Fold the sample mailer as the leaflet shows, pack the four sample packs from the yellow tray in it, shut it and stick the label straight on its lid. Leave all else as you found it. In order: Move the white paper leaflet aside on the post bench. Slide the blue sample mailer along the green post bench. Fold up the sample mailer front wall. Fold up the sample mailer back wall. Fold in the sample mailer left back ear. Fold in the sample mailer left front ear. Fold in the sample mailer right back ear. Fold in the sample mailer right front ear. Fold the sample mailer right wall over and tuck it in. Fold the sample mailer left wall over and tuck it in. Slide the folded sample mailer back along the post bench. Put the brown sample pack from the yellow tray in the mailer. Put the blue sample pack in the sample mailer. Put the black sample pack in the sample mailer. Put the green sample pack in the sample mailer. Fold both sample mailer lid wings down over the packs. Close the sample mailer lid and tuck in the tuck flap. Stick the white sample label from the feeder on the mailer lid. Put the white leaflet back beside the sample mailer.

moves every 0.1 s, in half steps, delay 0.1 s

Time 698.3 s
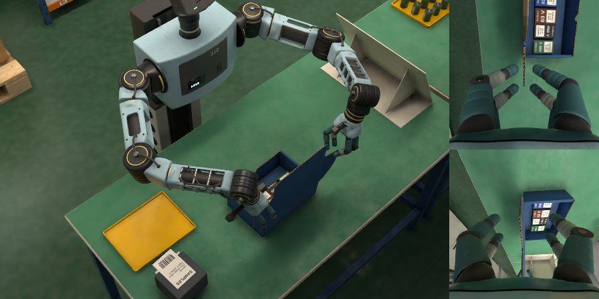C553 R518870475519595523434495575069t518459631i519544631m481543631r481457631e437831489 L581871530475596485434495575014t519517629i519487628m481487628r481514629e579834613

R506536510499498498500t500512500i500489500m500488500r500512500 L487536498
R506534510t500512500i500489500m500488500r500512500 L487534498t500503501
R505524509t500507500i500488500m500489500r500512500 L490524498
Rt500505500i500489500m500495500r500505500
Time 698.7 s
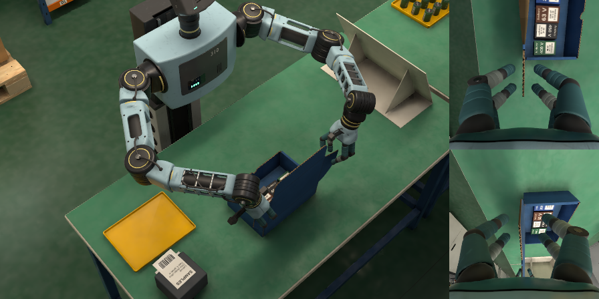C553 R520876477519595523433496574043t518473631i519532632m481530631r481470631e437833490 L579877530476596485434495575029t519523631i519478631m481478631r481522631e578836613

Rt500503500i500494500m500495500r500505500 Lr500501500
Rt500503499i500496499m500496499r500504499
Rt500508498i500490497m500488497r500512497
Rt500501500i500498500m500499500r500501500
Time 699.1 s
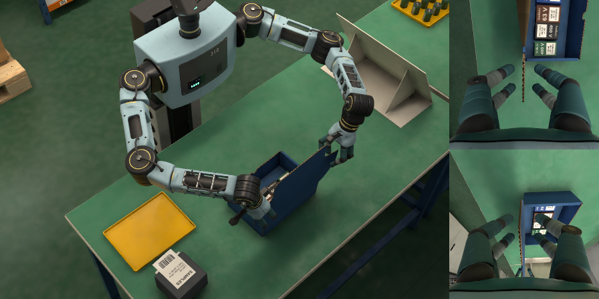C553 R520877477519595523433496574031t518477631i519524631m481523631r481477631e437834490 L579878529476596485434495575030t519523631i519477631m481477631r481523631e578837613

R500498500501500502500t500504500i500495500m500496500r500504500 L498500501500498500500t500495500i500505500m500505500r500495500
R502498499t500503501i500497501m500498501r500502501 L501500502501498502500
R503498497504498502500 Lt500495500m500505500
Rt500504500i500495500m500496500r500504500 L501498502501498502500t500495500i500505500m500505500r500495500
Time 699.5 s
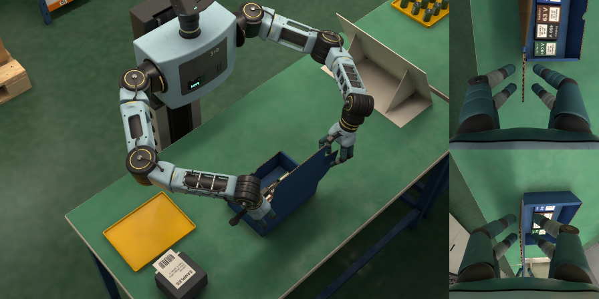C553 R520877477519595524433495574020t518482631i519518631m481518631r481482631e439834490 L579878529475596485433495574022t519519631i519481631m481481631r481519631e578837613

Rt500505500i500495500m500496500r500504500 Lt500495500i500505500m500505500r500495500
Ri500495500m500496500r500504500 Lt500495500m500505500r500495500
Rt500504500i500495500m500496500r500504500 Lt500495500i500505500m500505500r500495500
Rt500505500i500495500m500496500r500504500 Lt500495500i500505500m500505500r500495500
